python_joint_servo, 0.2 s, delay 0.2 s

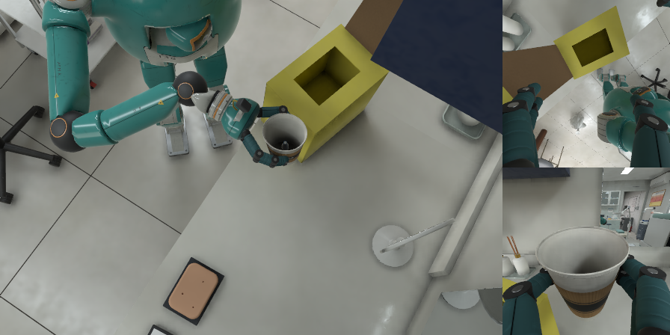R joints 93 32 -49 110 25 -53 144, 538 168 336, 66 75 -10, 75 -66 4, 60, tips 0 -42 146, 12 36 146, -12 34 146. L joints 169 5 93 90 -147 -115 15, 274 343 485, 0 0 -100, 0 -100 0, 126, tips 0 75 145, 12 -74 147, -12 -74 147. Torso joints 446. Camera 833 -18 1277, -27 10 -96, 22 97 4
right.servo_j([1.627, 0.554, -0.859, 1.919, 0.431, -0.932, 2.506])
right.gripper.move(0.060)
right.move_thumb(0.000, -0.042, 0.146)
right.move_index(0.012, 0.036, 0.146)
right.move_middle(-0.012, 0.034, 0.146)
left.servo_j([2.955, 0.079, 1.625, 1.573, -2.573, -2.014, 0.261])
left.gripper.move(0.126)
left.move_thumb(0.000, 0.075, 0.145)
left.move_index(0.012, -0.074, 0.147)
left.move_middle(-0.012, -0.074, 0.147)
torso.move(0.446)

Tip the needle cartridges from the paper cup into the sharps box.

right.servo_j([1.721, 0.472, -0.927, 1.946, 0.375, -1.034, 2.472])
right.gripper.move(0.046)
right.move_thumb(0.000, -0.038, 0.145)
right.move_index(0.012, 0.032, 0.146)
right.move_middle(-0.012, 0.030, 0.146)
left.servo_j([2.952, 0.078, 1.627, 1.575, -2.572, -2.012, 0.262])
